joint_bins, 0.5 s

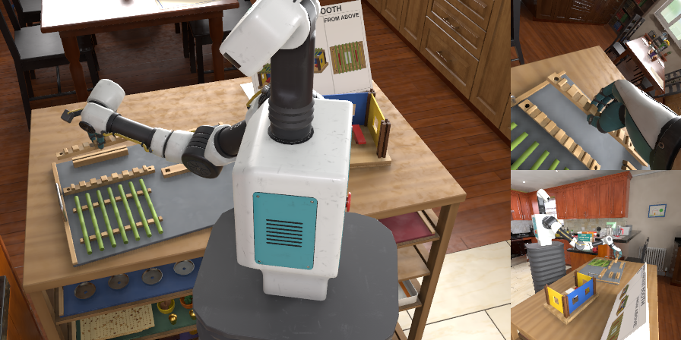R joints 36 24 62 -2 -69 36, 581 -505 109, 0 0 -100, 71 -70 0, 15, tips 16 33 124, 21 64 125, 4 61 125, -13 58 122, -27 59 110. Torso joints 455. Base. Camera -82 699 1076, 14 -76 -64, -99 -17 -2

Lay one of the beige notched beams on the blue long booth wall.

131 156 150 192 117 56 1 127 128 128 128 128 128 128 128 128 128 127 127 128 128 128 128 128 128 128
